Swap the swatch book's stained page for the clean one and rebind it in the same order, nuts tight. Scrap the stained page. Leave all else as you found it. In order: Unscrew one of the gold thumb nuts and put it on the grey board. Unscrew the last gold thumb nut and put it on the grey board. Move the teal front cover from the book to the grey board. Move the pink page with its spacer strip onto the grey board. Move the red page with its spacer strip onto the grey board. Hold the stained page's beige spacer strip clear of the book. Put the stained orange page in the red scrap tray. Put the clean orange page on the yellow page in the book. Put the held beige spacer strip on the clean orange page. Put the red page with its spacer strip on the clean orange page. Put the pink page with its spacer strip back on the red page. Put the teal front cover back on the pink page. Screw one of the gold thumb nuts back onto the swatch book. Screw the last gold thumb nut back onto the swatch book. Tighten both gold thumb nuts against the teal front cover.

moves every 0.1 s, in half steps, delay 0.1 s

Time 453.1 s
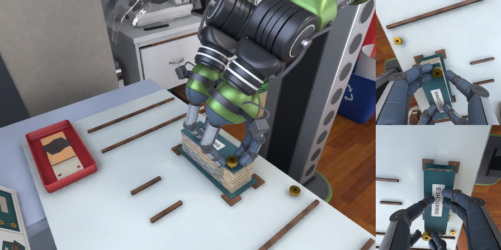C537 R510585365500600500569500572013t500484644i512515645m488515645e534495457 L521583341503600495404502472024t500521645i512480647m488480647e601501399

L506504500506496506500
L506504500507496504500
L504502501506496503500
hold
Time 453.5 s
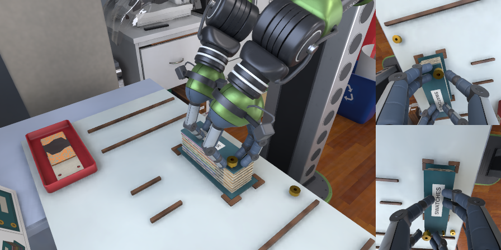C537 R510585365500600500569500572013t500484644i512515645m488515645e534495457 L521584341500600499405500470024t500521645i512480647m488480647e602501399

hold
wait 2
Lt500495500i500505500m500505500
hold
Lt500495500i500505500m500505500
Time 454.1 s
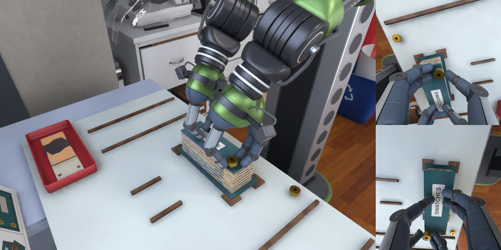C537 R510585365500600500569500572013t500484644i512515645m488515645e534495457 L522584341500600500405500469020t500519646i512482647m488482647e602501399

Lt500500499i500505500m500505500
L500498503t500501500i500505500m500505500
Li500505500m500505500
Li500505500m500505500
